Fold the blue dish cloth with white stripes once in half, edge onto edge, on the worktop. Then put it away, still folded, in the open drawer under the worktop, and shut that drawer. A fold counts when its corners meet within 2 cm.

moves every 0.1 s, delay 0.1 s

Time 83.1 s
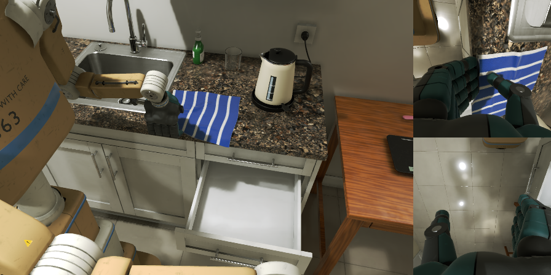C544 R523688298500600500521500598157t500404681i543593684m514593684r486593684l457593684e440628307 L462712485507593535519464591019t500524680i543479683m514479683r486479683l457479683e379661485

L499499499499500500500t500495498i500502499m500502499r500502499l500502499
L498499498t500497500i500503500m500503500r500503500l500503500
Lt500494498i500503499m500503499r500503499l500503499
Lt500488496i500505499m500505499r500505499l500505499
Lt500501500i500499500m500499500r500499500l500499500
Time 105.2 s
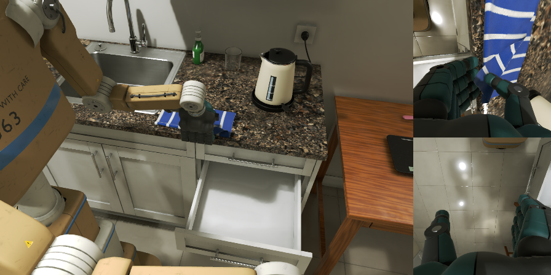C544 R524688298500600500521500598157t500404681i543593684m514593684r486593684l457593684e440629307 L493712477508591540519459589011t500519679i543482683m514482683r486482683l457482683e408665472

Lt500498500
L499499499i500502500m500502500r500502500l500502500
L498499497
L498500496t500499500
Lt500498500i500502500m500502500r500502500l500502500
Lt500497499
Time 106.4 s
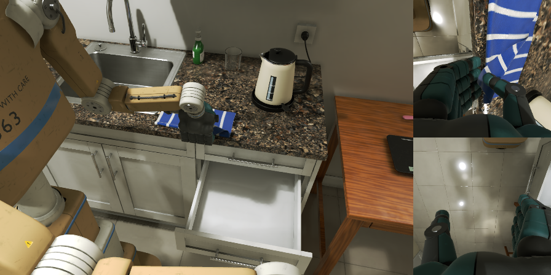C544 R524688298500600500521500598157t500404681i543593684m514593684r486593684l457593684e440629307 L493713476508591540519459589001t500514680i543487683m514487683r486487683l457487683e408666471

Lt500495500
Lt500495500
L500495501498502500500t500495500
L502488505495507501500t500493497i500503499m500503499r500503499l500503499
L504483509493512502500t500487493i500507498m500507498r500507498l500507498
L507480512492516503500t500483490i500510497m500510497r500510497l500510497
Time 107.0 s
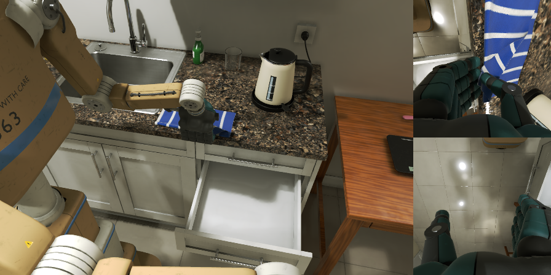C544 R524688298500600500521500598157t500404681i543593684m514593684r486593684l457593684e440629307 L494710477510593535525463589000t500508680i543486683m514486683r486486683l457486683e409663479

L508479513491517504500
L510479514491517504500
L512481516492517504500
L514484517494518503500
L515488518496518503500
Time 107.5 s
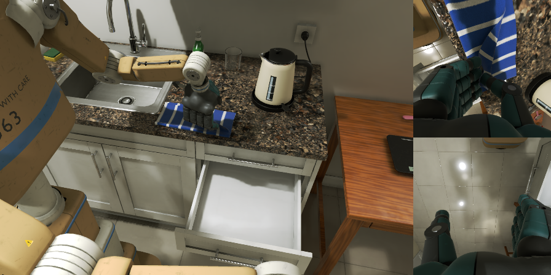C544 R524688298500600500521500598157t500404681i543593684m514593684r486593684l457593684e440629307 L500701485511598518554479581000t500508679i543488683m514488683r486488683l457488683e415649501

L515492519497518502500
L516496520498519501500
L516501520498519500500
L515506520499519500500
L514510519500519500500
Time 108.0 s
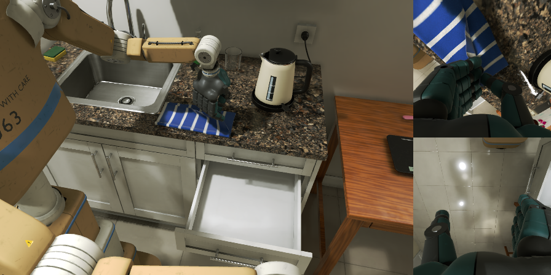C544 R524688298500600500521500598157t500404681i543593684m514593684r486593684l457593684e440629307 L509700495512599509580485558000t500508679i543488683m514488683r486488683l457488683e420640509

L513513518500517500500
L511514517500515500500
L508512516500512500500
L505510513500508500500
L503506508500505499500
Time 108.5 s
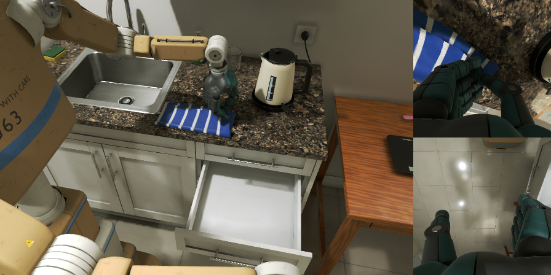C544 R524688298500600500521500598157t500404681i543593684m514593684r486593684l457593684e440629307 L515708504512599505593487535000t500507679i543488683m514488683r486488683l457488683e424639508

L501502503
hold
hold
L498498499501500500500
hold
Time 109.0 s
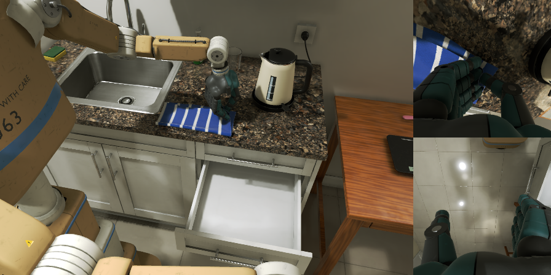C544 R523688298500600500521500598157t500404681i543593684m514593684r486593684l457593684e440629307 L517710507513599504594486531000t500507679i543488683m514488683r486488683l457488683e425639508

L500498500
L503499502
L505500503
L505501503
L504500502t500485492i500506497m500506497r500506497l500506497
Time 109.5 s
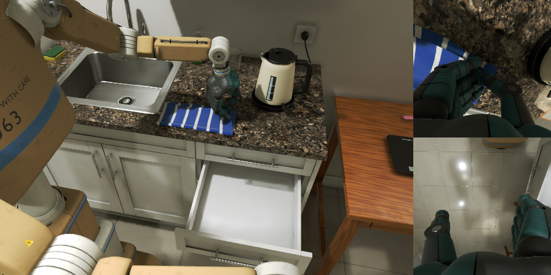C544 R524688298500600500521500598157t500404681i543593684m514593684r486593684l457593684e440629307 L518711508513599504594486531000t500507679i543488683m514488683r486488683l457488683e427639506

L503498501t500495497i500503499m500503499r500503499l500503499
L503497501t500506500i500499500m500499500r500499500l500499500
L503497501t500514501i500493500m500493500r500493500l500493500
L504497501t500511501i500497500m500497500r500497500l500497500
L504497501t500514501i500492500m500492500r500492500l500492500
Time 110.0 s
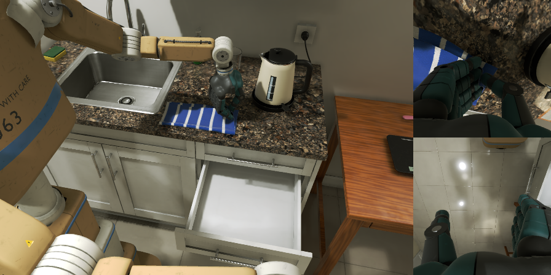C544 R524688298500600500521500598157t500404681i543593684m514593684r486593684l457593684e440629307 L521711509513599504594486531000t500511679i543487683m514487683r486487683l457487683e429638506

L505497501
L507497502
L510497503
L510497503
L510496503
